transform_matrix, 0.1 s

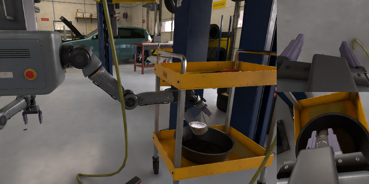R 137 -989 527, 7 -73 -69, -100 -9 0, 26. L 445 210 387, 0 0 -100, 0 -100 0, 94. Base. Camera -913 -414 982, 95 -12 -27, -12 -99 0
right matrix: 0.062 -0.996 0.065 0.137 -0.682 -0.090 -0.726 -0.989 0.728 0.000 -0.685 0.527; gripper: 0.026
left matrix: 1.000 0.000 0.000 0.445 0.000 -1.000 0.000 0.210 0.000 0.000 -1.000 0.387; gripper: 0.094
base: 0.000 0.000 0.000

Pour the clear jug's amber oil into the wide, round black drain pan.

right matrix: 0.048 -0.996 0.077 0.135 -0.572 -0.090 -0.816 -1.025 0.819 -0.005 -0.574 0.542; gripper: 0.000
left matrix: 1.000 0.000 0.000 0.446 0.000 -1.000 0.000 0.209 0.000 0.000 -1.000 0.387
